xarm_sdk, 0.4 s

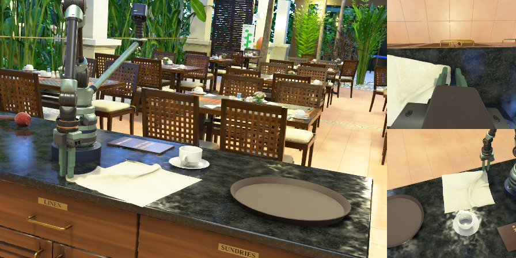R 126 -224 21, -1 1 -100, -99 10 1, 20. Camera 968 -1354 492, -35 91 -21, 92 37 8
arm.set_servo_cartesian([126.3, -224.1, 21.1, 179.5, 0.8, -95.9])
arm.set_gripper_position(213)

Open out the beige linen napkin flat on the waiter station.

arm.set_servo_cartesian([118.1, -222.5, 40.5, 178.9, 1.7, -95.9])
